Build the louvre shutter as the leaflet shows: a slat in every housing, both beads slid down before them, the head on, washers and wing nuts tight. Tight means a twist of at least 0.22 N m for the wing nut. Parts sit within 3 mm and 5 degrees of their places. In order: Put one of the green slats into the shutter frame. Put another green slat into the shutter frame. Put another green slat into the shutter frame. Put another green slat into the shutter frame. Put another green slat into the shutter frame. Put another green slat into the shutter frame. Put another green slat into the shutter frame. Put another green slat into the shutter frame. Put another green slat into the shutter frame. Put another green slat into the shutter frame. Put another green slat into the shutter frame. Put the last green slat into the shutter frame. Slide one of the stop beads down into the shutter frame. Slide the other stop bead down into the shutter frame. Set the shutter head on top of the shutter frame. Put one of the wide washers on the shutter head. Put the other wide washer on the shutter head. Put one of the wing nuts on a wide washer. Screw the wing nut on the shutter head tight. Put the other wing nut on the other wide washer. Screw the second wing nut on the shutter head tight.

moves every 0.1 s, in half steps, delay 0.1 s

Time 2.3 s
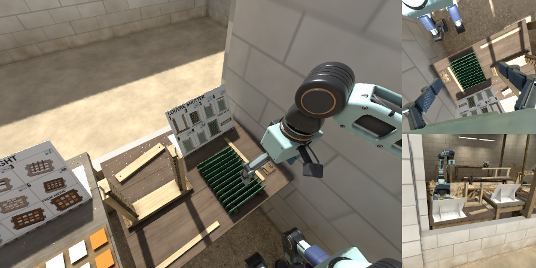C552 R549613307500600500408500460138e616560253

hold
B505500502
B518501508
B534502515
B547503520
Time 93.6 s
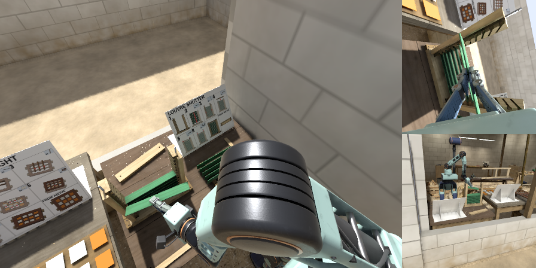C552 R462667303431549554470414541004e516546266

hold
hold
hold
R492508510498494504500
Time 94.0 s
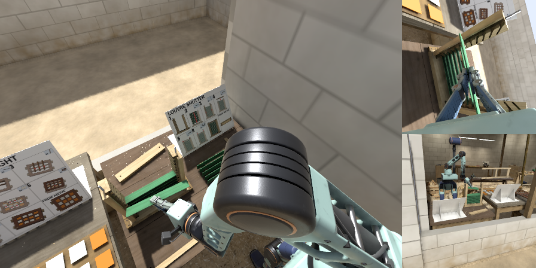C552 R462667304428549549469414540004e517546270

R485516520496488508500
R484520526494488509500
R483518524496492508500
R483516524498496504500e492522520
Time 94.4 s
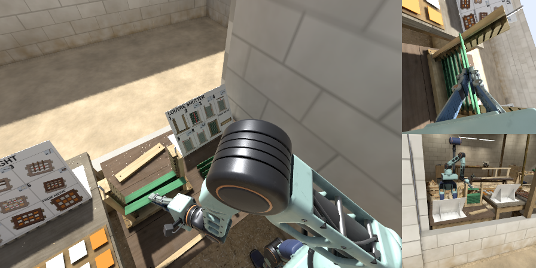C552 R459671308422546543471413540004e516550277

R482518527500498503500e490522514
R484520526
R483518529
R482518530
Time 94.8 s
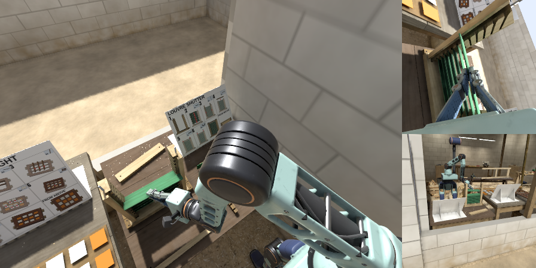C552 R456675314421545541472413540004e514555281

R480520531
R482520530
R484518526
R491510516
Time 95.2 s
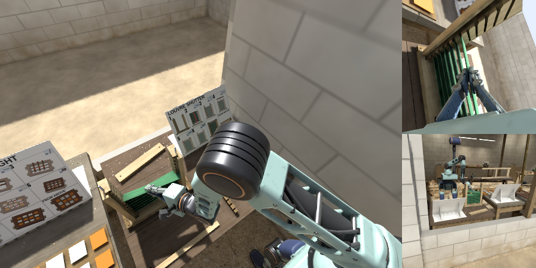C552 R452679320421545542472413540004e513560285

hold
hold
R510488486
R518480470
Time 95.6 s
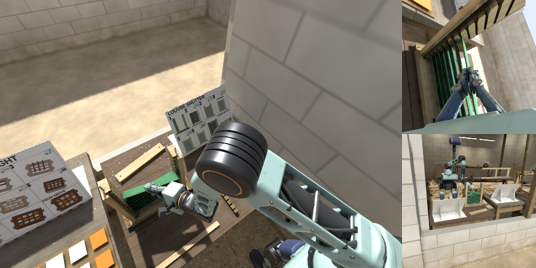C552 R451680321421545542472413540004e513561286

R524476464e504472478
R522474465e503474473
R522476465
R522476465
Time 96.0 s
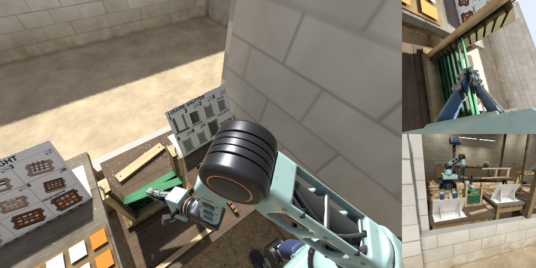C552 R456674313421545541471413540004e514556282

R522476465
R520476466500498500500
R519480472498494501500
R516486481498488501500
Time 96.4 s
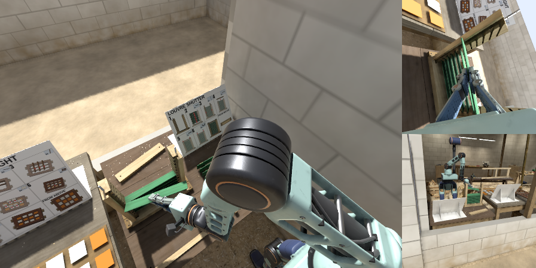C552 R461669306421545541471413540004e516551278

R508494494497486502500
R502498503497486502500
R501502504498490501500
hold
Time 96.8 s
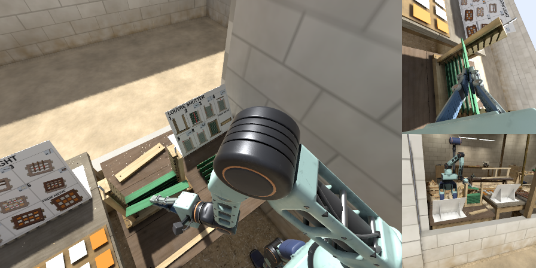C552 R462668305417545532468413539004e519549281

hold
hold
R498502504496494505500
R495504506492488510500e499522530
R493508507492484513500
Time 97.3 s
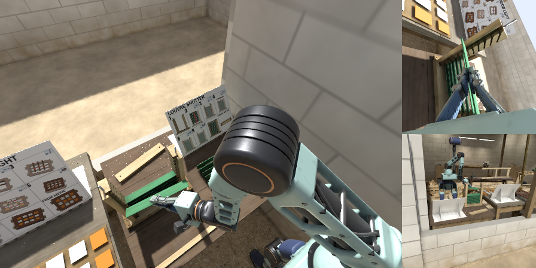C552 R462668305415544530469413539004e519550284

R492510506492484513500
R491510511492488510500
R488512518495492506500
R488514521
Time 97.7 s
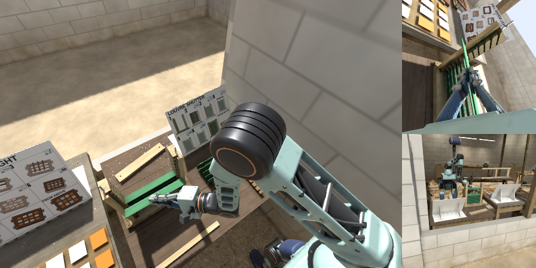C552 R460670307409537518472413541004e519557292

R488514521500498500500
R490512517
R490510514
R494506509
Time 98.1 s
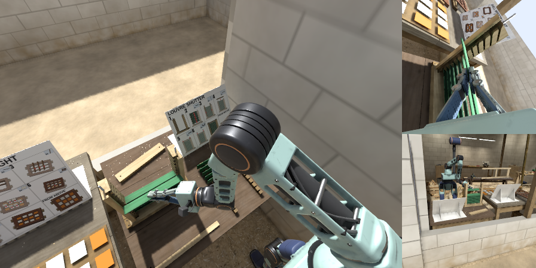C552 R458673312408537515472413541004e519560295

hold
hold
hold
R495504503501500502500
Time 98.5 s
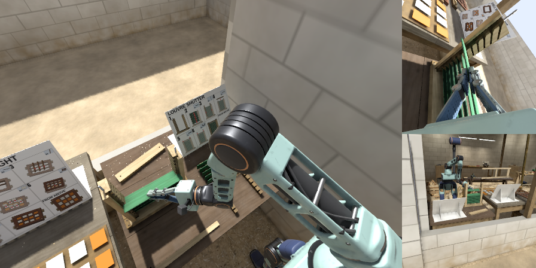C552 R457674313408537516472413541004e519561296

R491510511
R489512515
R490512517e493512500
R489512520
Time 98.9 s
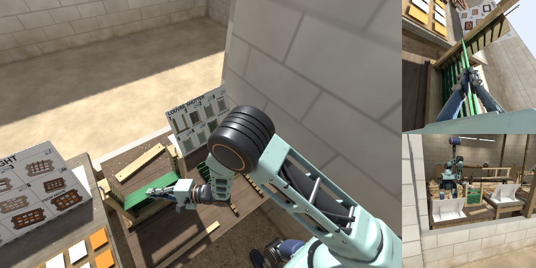C552 R455676315408536516473413540004e518563297

R487514519
R486514522
R484516523
R486514522
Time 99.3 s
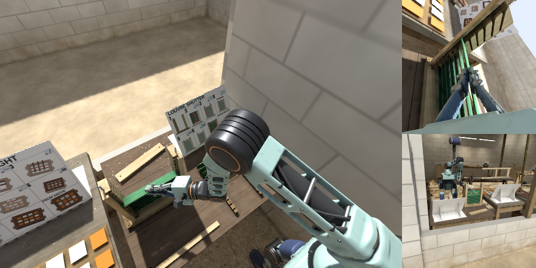C552 R452679320408536516473413540004e517566298

R488512518
R495506511
hold
R500500500
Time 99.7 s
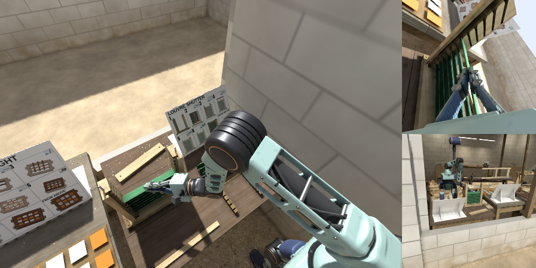C552 R450681323408536516473413540004e517569300

hold
R500500500500500500514
R500500500500500500504
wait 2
R502496496
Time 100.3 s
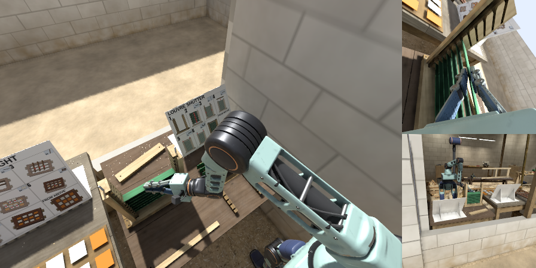C552 R450681323408536516473413540010e517569300

R516482477
R531470457e502464479
R547474455499504491505e505452469
R554486470499510481500
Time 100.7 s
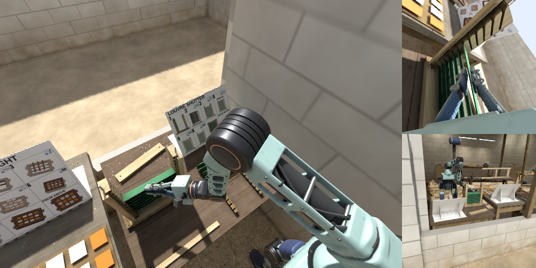C552 R454677318408536516473413540010e518565298

R553504492499512474500
R548522510497514471497
R548530520496516466500
R549530522496516466500
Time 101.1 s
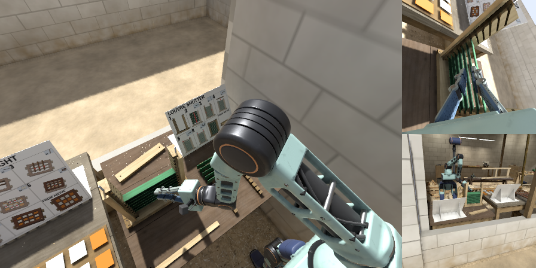C552 R465678315417552523462419545015e520554292

R551528521497516468500e505470472
R552528522496516466500e504472471
R550528523496516466500
R554528528494516467500
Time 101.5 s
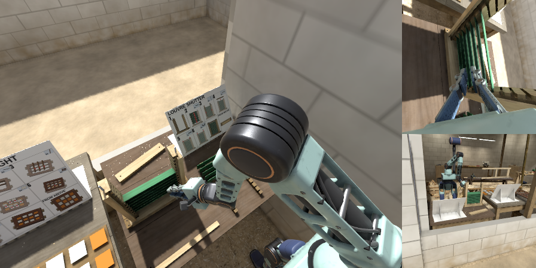C552 R476684319436571529450432553012e522548286

R561532531493514466500
R562532537492514467500
R569532542490514468500
R574534551488514469500
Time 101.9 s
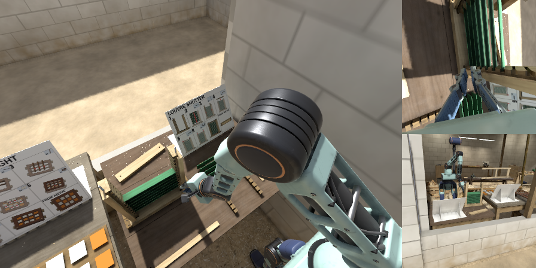C552 R489691325458585531442449563012e524545286

R578534556485514471500
R578534560483512475500
R578530563484510480500
R577530566482510481500
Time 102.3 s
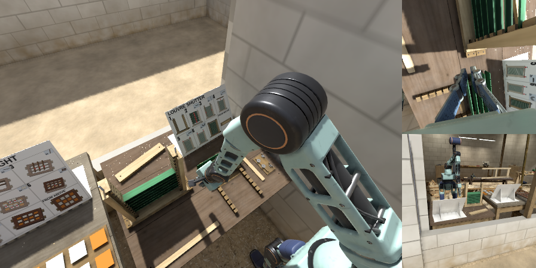C552 R506698337479595523440469574012e532547299

R575528565481508484500
R576528567481508487500
R575528565481508487500e591546578
R569530561484508487500e576550564
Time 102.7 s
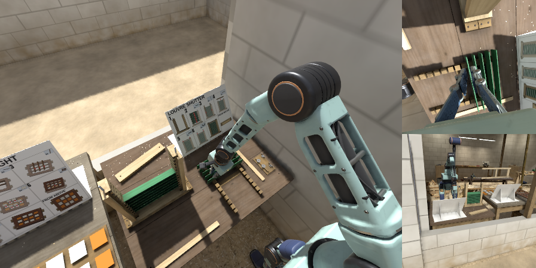C552 R523704350493599510442487581012e550554319

R554534546488506489500
R534538528493504493500
R514524512
R505508504500500500500
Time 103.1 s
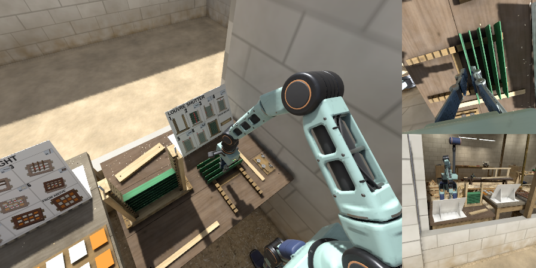C552 R535712360501600500446501584012e561565329

R500500500
hold
hold
hold
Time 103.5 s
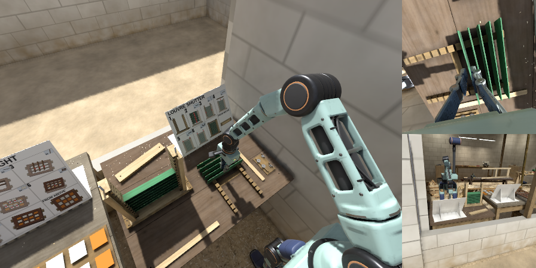C552 R536713360501600499446501584012e562566330

R502516499
R503532500499500498500
R502536499
R500530500
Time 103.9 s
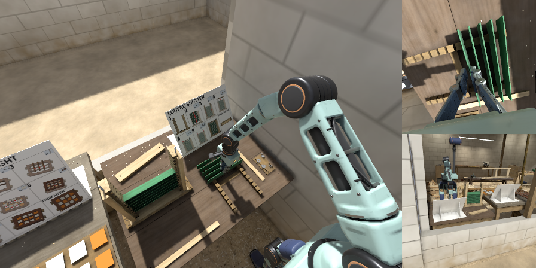C552 R536717360501600499446502584012e560570331

R500522500
R500514500
R498506501
hold
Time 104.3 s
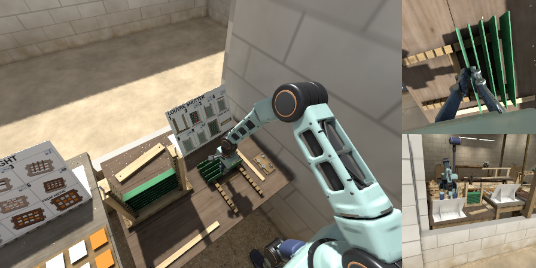C552 R536721360501600499446502584012e560573332

hold
R502500499500500500488
hold
hold
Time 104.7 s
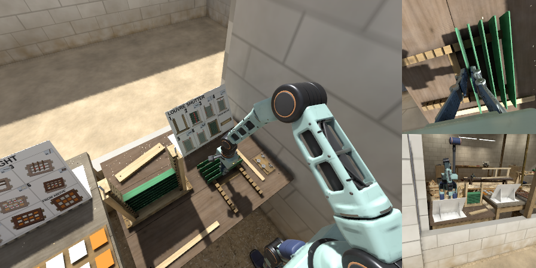C552 R536721360501600499446501584010e559573332

hold
R500496500
R500468500
R500438500
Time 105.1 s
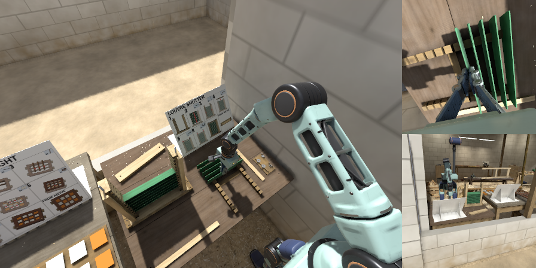C552 R536721360501600499446501584004e560571331

R500424500
R498432501500500500500e522448482
R498458501
hold
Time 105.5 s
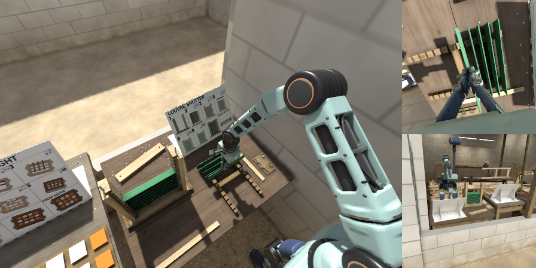C552 R536707360501600500446501584004e563561328

R500500500
hold
R498498497501500502500
R480490478506502508500
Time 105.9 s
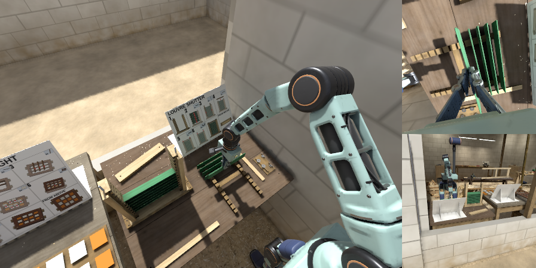C552 R536705360501600499446501584004e564560328

R459482455511504516500
R446476443515504521500
R441474436517506525500
R439472433517506525500
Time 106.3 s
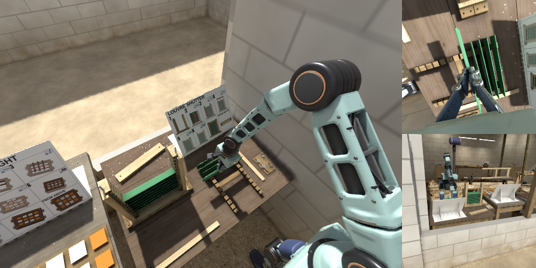C552 R528702353491599507448489585004e559553322

R433468428518506526500
R431468429520504525500e415472420
R433466432520504525500e413480414
R432464430522506524500e420486409
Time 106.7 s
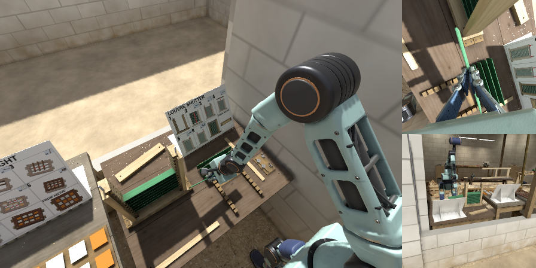C552 R514696338473594523456467583004e544545308

R433464435522506521500e429494413
R432462438524504520500e433498408
R431460439524502517500
R431456439526502516500
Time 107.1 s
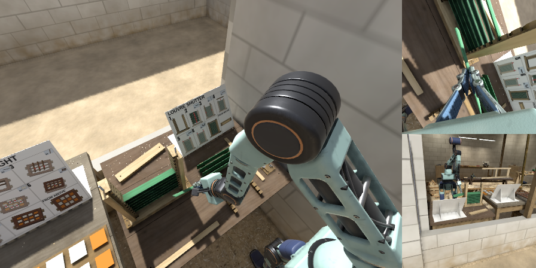C552 R498687324459583539466447577004e528542288

R431454443526502513500
R430450449527502511500
R428446453529502507500
R429444457530502501500
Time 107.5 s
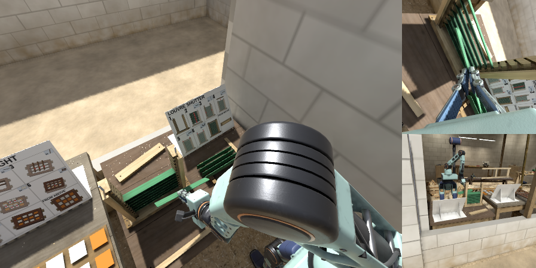C552 R483677312453569554472430566004e519542266

R428442460530502498500
R428444463530502498500e501504407
R433452471526502499500e497512426
R449480494517502500500
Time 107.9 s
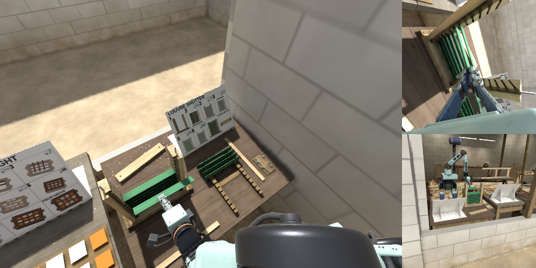C552 R467665303454556569472417549004e518541245

R467506518
R485512520
R497504509500498500500
hold
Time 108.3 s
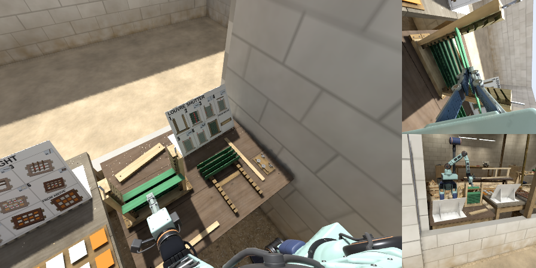C552 R459663305455551573473414543004e515545241

R500500500
R498502501
R493506507501500502500
R489510512
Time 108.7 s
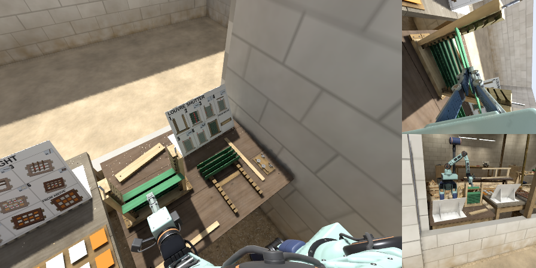C552 R459663305454551573472414542004e515545241

R488512514
R489510512
R494506509
hold
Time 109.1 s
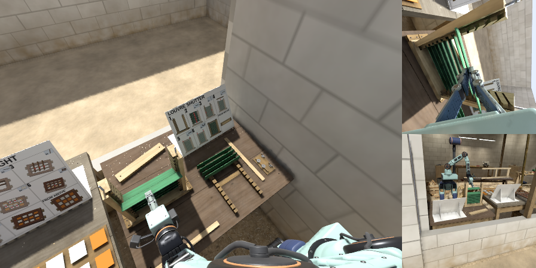C552 R456665307454550573473413542004e513548243

hold
hold
R496504508
R491510516
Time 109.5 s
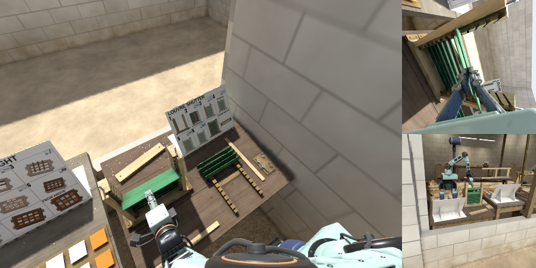C552 R456666308454550573473413542004e513548243

R486514522
R484516523
R482520527
R482522530
